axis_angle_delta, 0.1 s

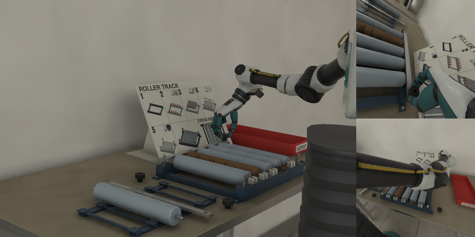R 436 -608 90, 0 0 -100, 83 55 0, 23, tips 16 28 124, 23 65 126, 7 66 125, -10 43 56, -22 42 51. Base. Camera 188 1366 532, 21 -96 -19, -97 -22 5

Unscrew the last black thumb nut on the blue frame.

position: 0.0 -0.2 0.1; rotation: 0.02 0.01 1.00 3.5; gripper: 0.8; thumb: 0.0 3.9 -1.8; index: -0.3 -2.3 -0.9; middle: -0.2 -1.9 -0.9; ring: 0.0 0.0 0.0; little: 0.0 0.0 0.0
base: 0.0 0.0 0.0
